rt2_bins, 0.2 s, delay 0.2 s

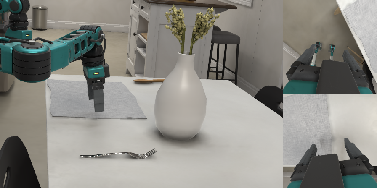R 396 -469 800, 16 -4 -99, -63 -78 -7, 94. L 472 -25 830, 0 0 -100, 0 -100 0, 94. Camera -680 -1353 1232, 80 53 -27, 57 -81 8

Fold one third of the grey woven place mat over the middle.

0 134 128 126 126 128 124 0 128 128 128 128 128 128 0
